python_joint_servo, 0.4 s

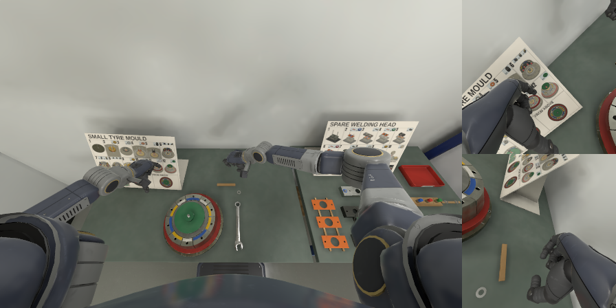R joints 26 61 -112 68 78 -25 -15, 500 -13 117, 0 0 -100, 49 87 0, 20, tips 17 22 106, 17 71 107, 7 44 74, -10 40 66, -21 39 59. L joints 93 69 -120 103 47 -32 21, 415 338 192, 0 0 -100, -98 17 0, 72, tips 15 12 123, 15 -105 123, 6 -44 74, -10 -40 66, -21 -39 60. Torso joints 831. Base. Head 0 56. Camera 106 2 831, 56 0 -83, 0 -100 0
right.servo_j([0.460, 1.068, -1.954, 1.193, 1.366, -0.432, -0.264])
right.gripper.move(0.020)
right.move_thumb(0.017, 0.022, 0.106)
right.move_index(0.017, 0.071, 0.107)
right.move_middle(0.007, 0.044, 0.074)
right.move_ring(-0.010, 0.040, 0.066)
right.move_little(-0.021, 0.039, 0.059)
left.servo_j([1.627, 1.206, -2.101, 1.805, 0.820, -0.559, 0.367])
left.gripper.move(0.072)
left.move_thumb(0.015, 0.012, 0.123)
left.move_index(0.015, -0.105, 0.123)
left.move_middle(0.006, -0.044, 0.074)
left.move_ring(-0.010, -0.040, 0.066)
left.move_little(-0.021, -0.039, 0.060)
torso.move(0.831)
base.move(0.000, 0.000, 0.000)
head.move(0.002, 0.972)

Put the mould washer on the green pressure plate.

right.servo_j([0.591, 0.869, -1.994, 1.112, 1.632, -0.445, -0.933])
right.gripper.move(0.017)
right.move_thumb(0.017, 0.023, 0.106)
right.move_index(0.017, 0.067, 0.106)
right.move_middle(0.006, 0.044, 0.074)
left.servo_j([1.624, 1.208, -2.099, 1.805, 0.824, -0.560, 0.367])
left.move_thumb(0.015, 0.013, 0.123)
left.move_middle(0.006, -0.043, 0.074)
left.move_little(-0.021, -0.039, 0.059)
torso.move(0.830)
